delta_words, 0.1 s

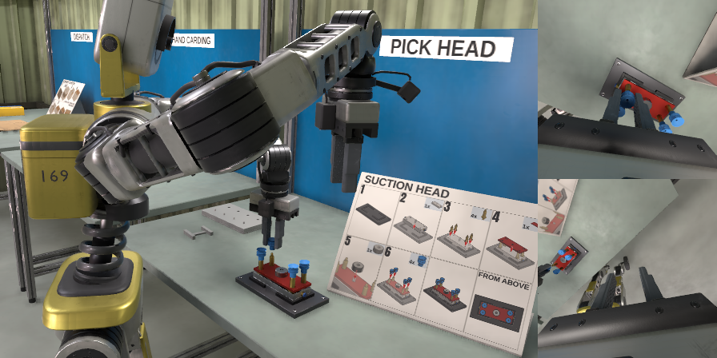R 117 190 686, 0 100 0, 20 0 -98, 40. L 24 458 1070, 0 100 1, 84 1 -55, 22. Base. Camera 563, 1 27 96, 100 -3 0

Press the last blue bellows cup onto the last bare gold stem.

R right 0 L down 5 near 2 tipaway 0 close 22 B500500500
